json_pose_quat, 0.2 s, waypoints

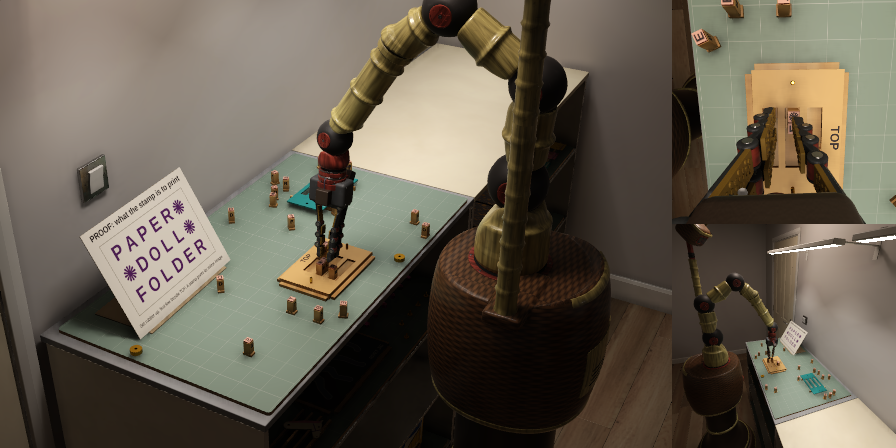R 455 68 1002, -1 15 -99, 100 2 0, 19. Base. Camera -510 1759 2228, 42 -75 -51, -87 -49 0
{"arm": {"position": [0.455, 0.068, 1.002], "rotation": [0.056, -0.698, -0.712, -0.052], "gripper": 0.019}, "base": [0.000, 0.000, 0.000]}

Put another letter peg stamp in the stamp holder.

{"arm": {"position": [0.421, 0.107, 1.002], "rotation": [0.039, -0.654, -0.755, -0.031]}}
